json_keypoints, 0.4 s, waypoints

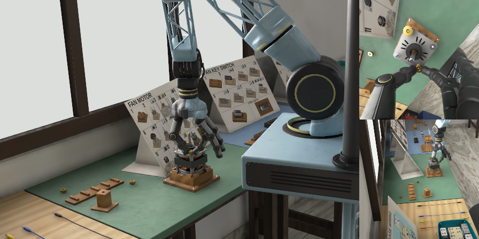R 505 -226 936, 0 1 -100, -98 -21 0, 8, tips 0 -17 175, 30 97 175, 0 14 177, -30 97 175. Base. Camera -184 1257 1524, 42 -86 -29, -90 -42 -6
{"arm": {"points": [504.9, -226.8, 1055.9, 518.8, -223.0, 935.9, 491.6, -228.9, 935.8], "thumb": [0.0, -17.1, 174.5], "index": [30.3, 97.4, 175.1], "middle": [0.0, 14.1, 176.8], "ring": [-30.3, 97.3, 174.8]}, "base": [0.0, 0.0, 0.000]}

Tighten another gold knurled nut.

{"arm": {"points": [505.6, -228.5, 1054.1, 516.0, -230.0, 934.2, 496.3, -226.7, 934.1], "thumb": [0.0, -9.8, 171.8], "index": [30.3, 95.4, 176.0], "middle": [0.0, 2.5, 172.6], "ring": [-30.3, 95.6, 175.8]}, "base": [-0.1, 0.0, 0.000]}
